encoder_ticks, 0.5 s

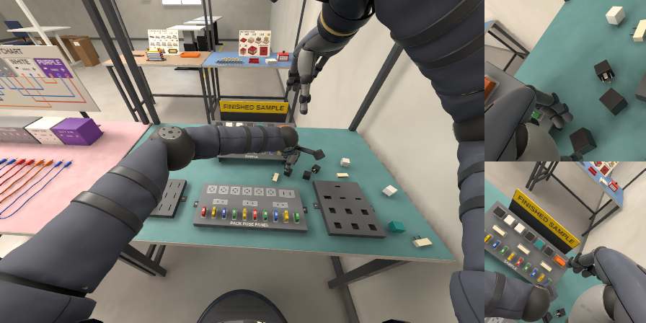R joints 105 33 -59 106 -104 112 -115, 494 -123 399, 0 0 -100, 100 0 0, 96, tips 15 -12 123, 21 106 124, 4 106 125, -13 107 122, -28 104 102. L joints 89 -10 -105 60 69 -49 48, 595 -197 68, 0 1 -100, -83 56 0, 41, tips 15 -19 124, 24 -75 126, 7 -74 125, -10 -40 66, -21 -39 59. Torso joints 689. Base. Head 0 45. Camera 132 0 553, 71 0 -71, 0 -100 0
3242,2428,1372,3252,867,3317,737,96,15,-12,123,21,106,124,4,106,125,-13,107,122,-28,104,102,3066,1935,856,2735,2835,1488,2599,41,15,-19,124,24,-75,126,7,-74,125,-10,-40,66,-21,-39,59,689,0,0,2048,2049,2560

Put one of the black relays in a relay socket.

3244,2427,1372,3250,868,3319,736,96,15,-12,123,21,106,124,4,106,125,-13,107,122,-28,104,102,3033,1877,873,2706,2693,1382,2594,23,16,-27,123,23,-70,125,6,-70,125,-10,-40,64,-21,-39,57,687,0,0,2048,2049,2560
